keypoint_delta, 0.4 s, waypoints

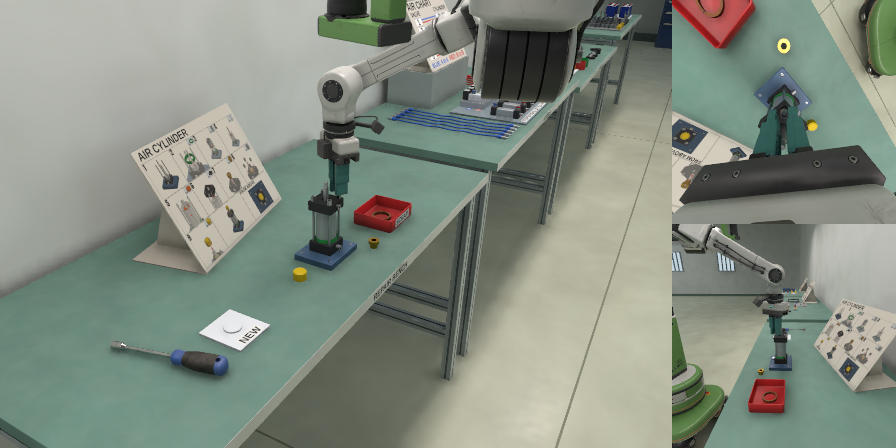R 9 516 1204, 0 100 0, 47 0 -88, 14. Base. Camera 684, 0 45 89, 100 -1 0

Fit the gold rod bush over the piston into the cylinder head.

R508448502499499499502499501 B500500500
